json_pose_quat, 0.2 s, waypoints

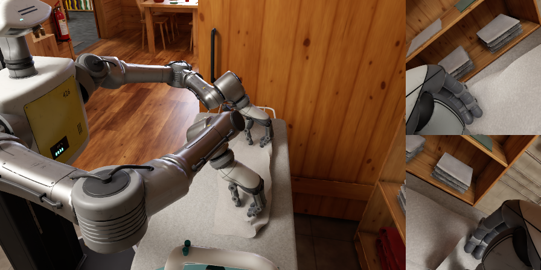R 659 -46 897, 1 0 -100, 97 -24 1, 22, tips 15 31 134, 25 69 135, 7 70 135, -11 71 132. L 676 267 896, 2 0 -100, -100 1 -2, 22, tips 15 -31 134, 25 -70 135, 7 -70 135, -11 -70 131. Camera 661 -646 1496, -16 83 -54, 98 19 -1
{"right": {"position": [0.659, -0.046, 0.897], "rotation": [0.005, 0.786, 0.618, 0.005], "gripper": 0.022, "thumb": [0.015, 0.031, 0.134], "index": [0.025, 0.069, 0.135], "middle": [0.007, 0.070, 0.135], "ring": [-0.011, 0.071, 0.132]}, "left": {"position": [0.676, 0.267, 0.896], "rotation": [0.004, -0.702, 0.712, -0.007], "gripper": 0.022, "thumb": [0.015, -0.031, 0.134], "index": [0.025, -0.070, 0.135], "middle": [0.007, -0.070, 0.135], "ring": [-0.011, -0.070, 0.131]}}

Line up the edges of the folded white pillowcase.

{"right": {"position": [0.659, -0.046, 0.896], "thumb": [0.016, 0.031, 0.134], "index": [0.025, 0.071, 0.135]}, "left": {"position": [0.675, 0.266, 0.895], "middle": [0.006, -0.070, 0.135], "ring": [-0.011, -0.071, 0.131]}}
